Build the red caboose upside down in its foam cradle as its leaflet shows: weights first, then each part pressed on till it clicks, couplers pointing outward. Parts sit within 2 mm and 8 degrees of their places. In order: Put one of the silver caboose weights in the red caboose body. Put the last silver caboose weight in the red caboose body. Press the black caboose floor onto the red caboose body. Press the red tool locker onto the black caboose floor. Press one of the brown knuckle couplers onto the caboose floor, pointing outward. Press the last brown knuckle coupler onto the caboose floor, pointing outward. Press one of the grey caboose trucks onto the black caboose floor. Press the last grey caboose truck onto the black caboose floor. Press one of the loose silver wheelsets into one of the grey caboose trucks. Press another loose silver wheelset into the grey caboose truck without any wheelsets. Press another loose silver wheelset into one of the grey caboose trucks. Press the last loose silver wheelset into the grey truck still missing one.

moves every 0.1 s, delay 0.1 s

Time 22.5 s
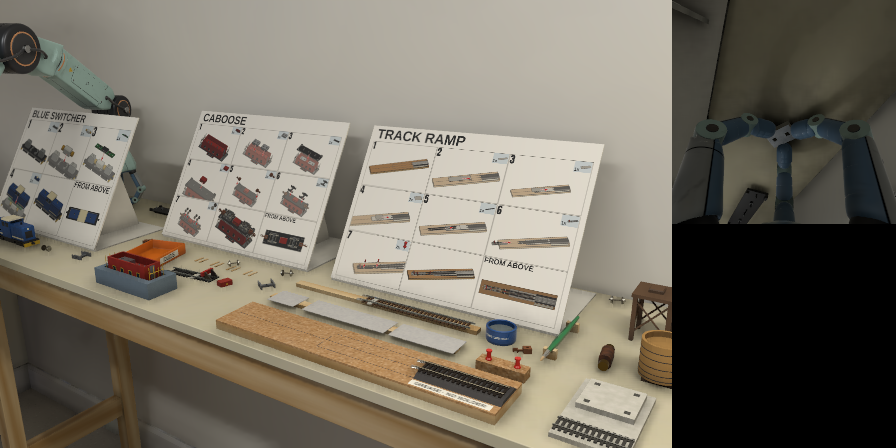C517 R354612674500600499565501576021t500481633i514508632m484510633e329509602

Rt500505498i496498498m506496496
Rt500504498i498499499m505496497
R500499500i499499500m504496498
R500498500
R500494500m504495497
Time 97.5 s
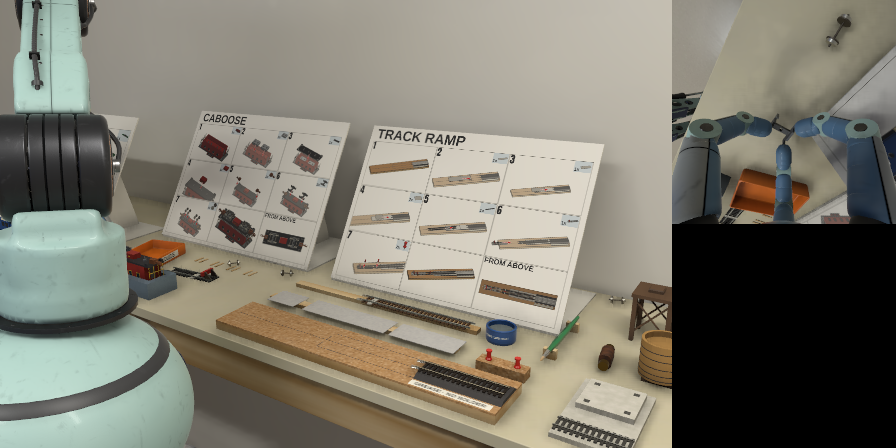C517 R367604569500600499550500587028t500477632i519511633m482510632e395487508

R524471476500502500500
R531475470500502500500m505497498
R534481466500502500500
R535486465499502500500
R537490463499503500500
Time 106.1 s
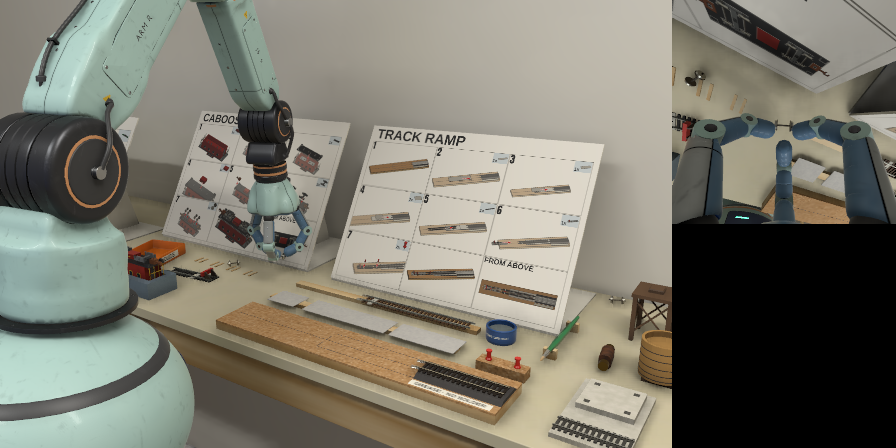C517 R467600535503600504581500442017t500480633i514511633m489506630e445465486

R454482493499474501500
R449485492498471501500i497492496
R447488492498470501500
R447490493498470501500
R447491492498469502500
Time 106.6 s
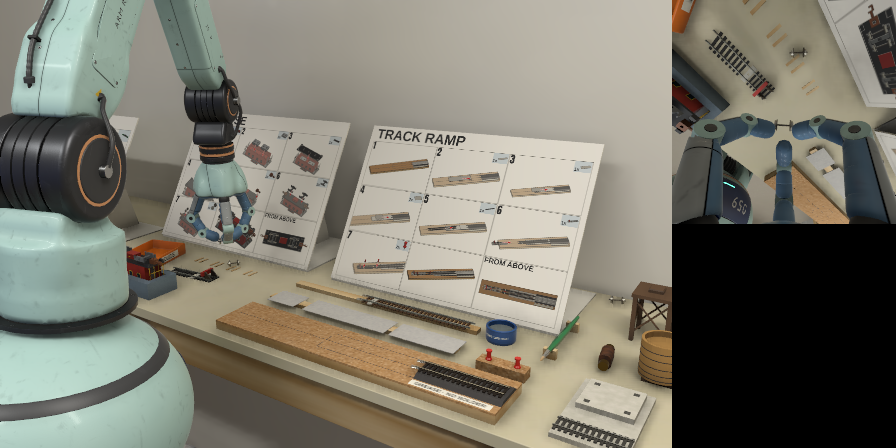C517 R441592530501600503599499489018t500480633i515510633m489506630e431457479

R449494492498471502500
R452497493498475501500
R459501494499480501500
R468505496499485501500
R479509497499490501500
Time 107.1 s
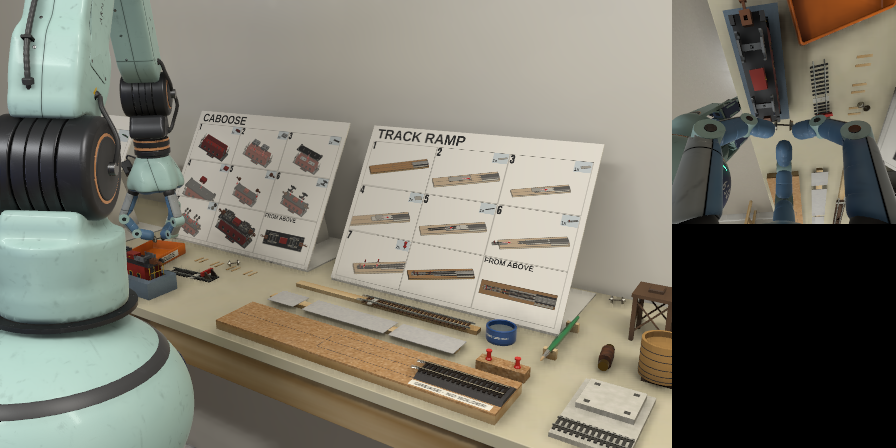C517 R416590526500600500594500535018t500480633i515510633m489506630e421455478

R490510499500494501500
R496507499
hold
hold
hold
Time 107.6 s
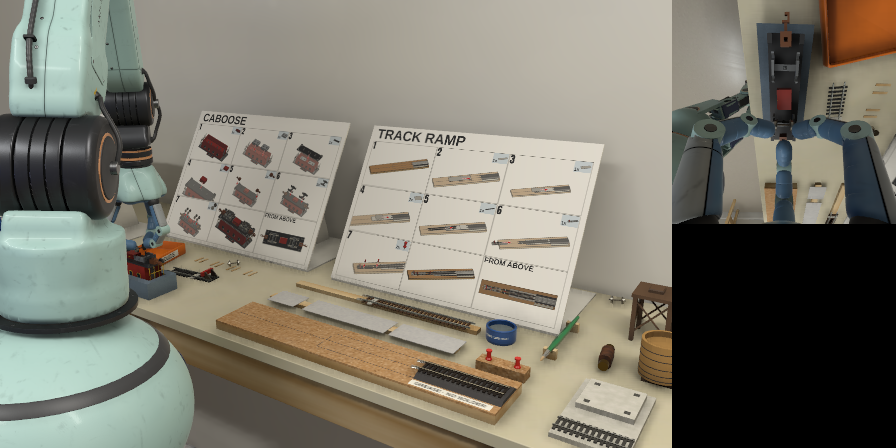C517 R412593525499600500591501543018t500480633i515510633m489506630e420457480

R500501501500499500500
R500502502500496500500
R499502501499496500500
R499502500
R500503500
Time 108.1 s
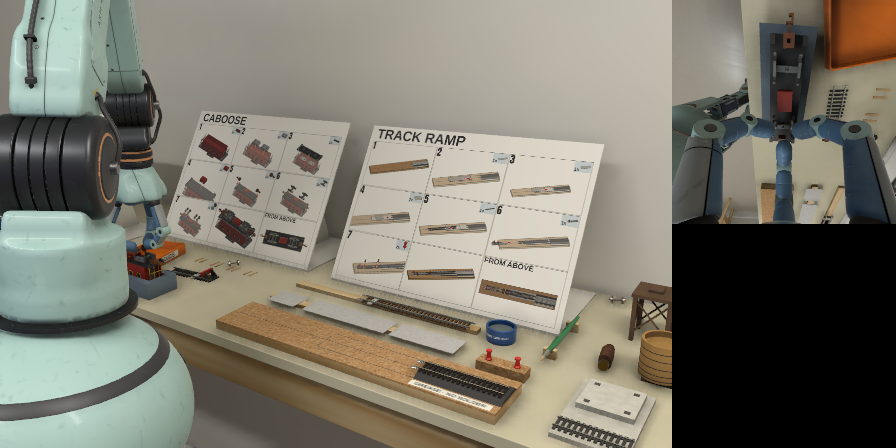C517 R411594525499600499589501546018t500480633i515510633m489506630e420457482

R500503500
R501503500
R501503499
R501503499
R501503499
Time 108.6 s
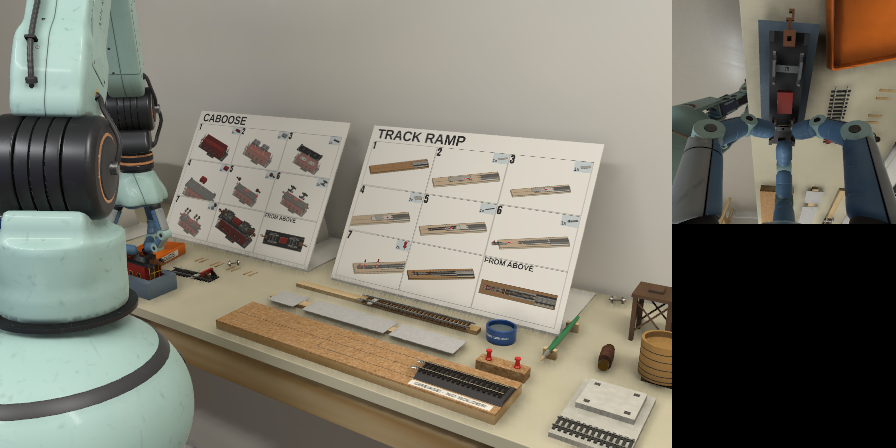C517 R412596525499600499589501546018t500480633i515510633m489506630e420458483

R501503499
R500502500
R500500500
hold
hold
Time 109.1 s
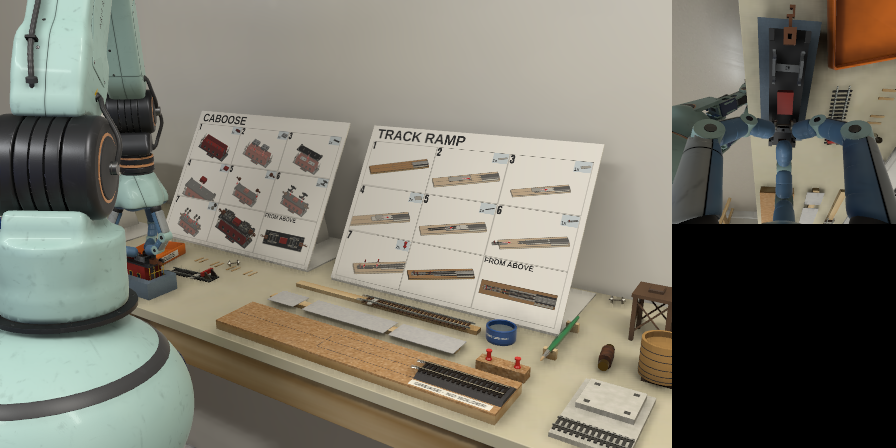C517 R412596525499600499589501546018t500480633i515510633m489506630e420458483

hold
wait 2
Rt500504498i496495497
Rt500502499i499497499
Rt500499500i501500500
R500499500501499499500t500497500i502501500m498501500
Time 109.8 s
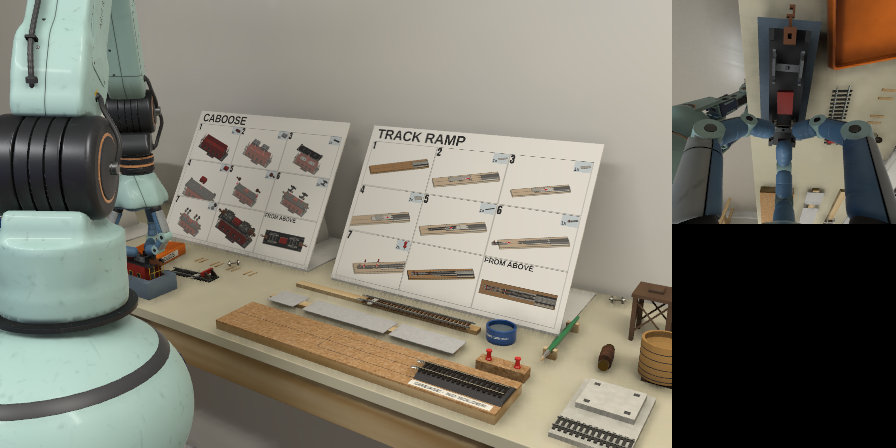C517 R412596525499600499589501546018t500480633i515510633m489506630e420458483

R499498499i503502500m497502500
R498498497501500499500t500499500m495503501
R497499496t500501500i501500499m495503502
R497499496m496502502
R498501496
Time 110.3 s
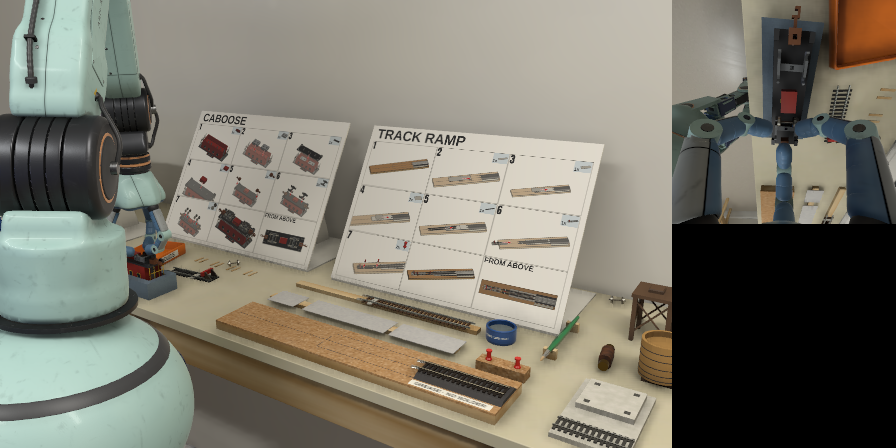C517 R411595524501600500588499547025t500478633i518511633m484509631e419457481

R499503498
R499504500
R500503500m499500501
R500503500i501500501
hold
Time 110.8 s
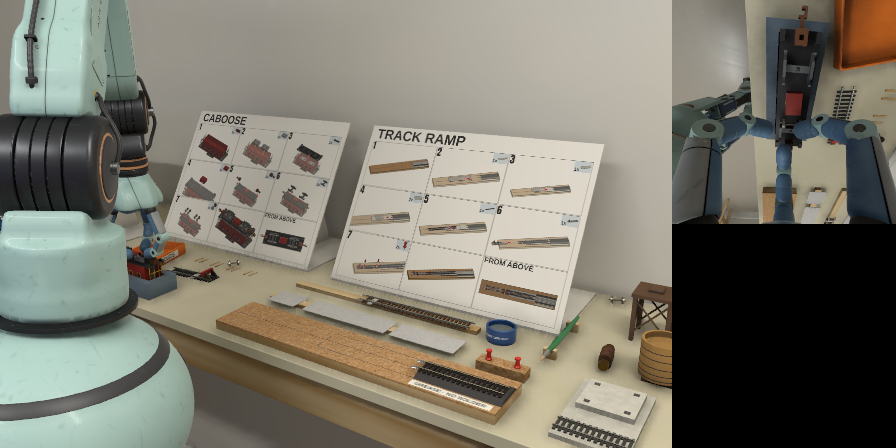C517 R411596523501600500588499547025t500479633i517511631m482510632e419458482

R500502499
Ri502500502
Rt500499500i503501503m499501500
R501497500t500496500i507502503m497502500
R502490501500502500500i507503503m497502500
R508487506500505500500i505502501
R518487513500509500500i500501499
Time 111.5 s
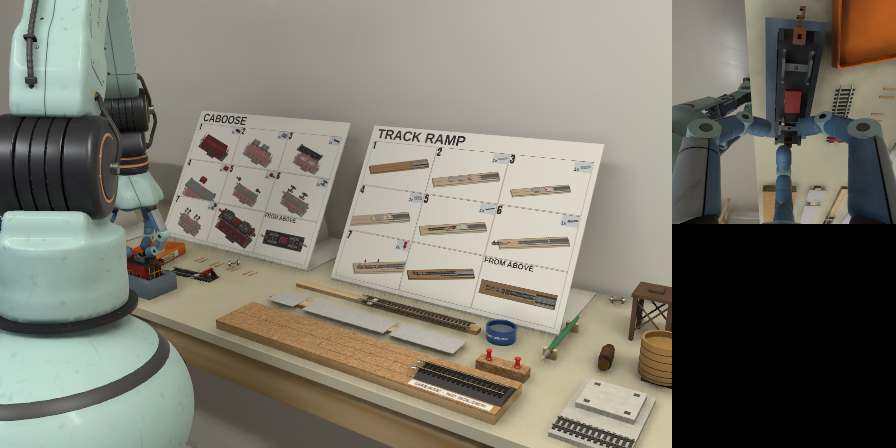C517 R411594524501600501589499545034t500475633i523513634m479512633e420456480

R528493521500514500500i498500499
R536500526500518500500
R540506529500521500500
R541510530500523500500
R539513528500522500500
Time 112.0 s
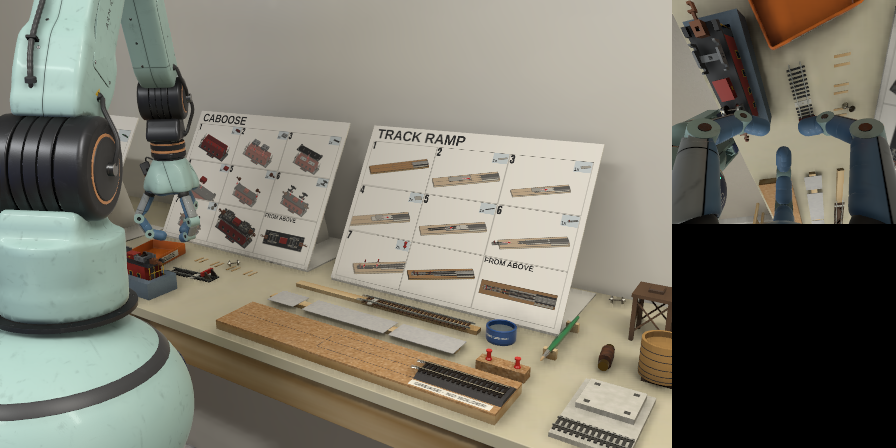C517 R429593537500600500599500514034t500475633i522513633m479512633e429461487

R537515526500520499500
R531516522500517499500
R523517517500513500500
R515516511501509500500
R507514505501505499500
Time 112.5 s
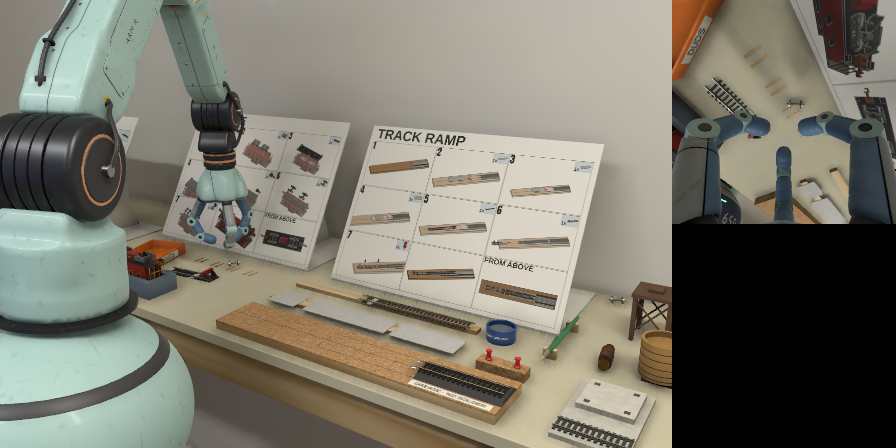C517 R445601549499600499598501482034t500475633i522513633m479512633e437472497

R503510502501503499500
hold
R500501500500500500500
hold
hold
R499504500
